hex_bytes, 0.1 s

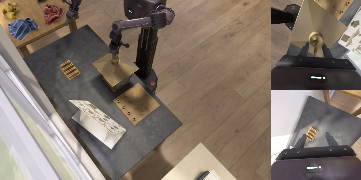R -445 1331 1317, -43 88 -18, 24 31 92, 69. L -57 1353 1026, 0 100 0, -39 0 -92, 47. Base. Camera 1725, 6 88 48, 100 -7 0

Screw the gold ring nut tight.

80080080080080080060680080080080080556776A800800800
